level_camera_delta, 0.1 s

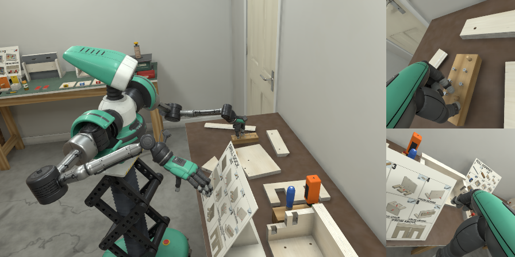R -53 675 821, 15 99 -7, 94 -17 -31, 96, tips 15 -12 123, 21 106 124, 4 106 125, -13 107 122, -28 104 102. L 198 923 1578, 0 100 0, -64 0 -77, 8, tips 14 -30 124, 15 -63 125, 6 -44 74, -10 -40 66, -22 -39 60. Base. Camera 971, -4 48 88, 100 8 0

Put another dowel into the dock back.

L499504501500500500501t500499500i500500500m500500500r500500500l500500499 B500500500
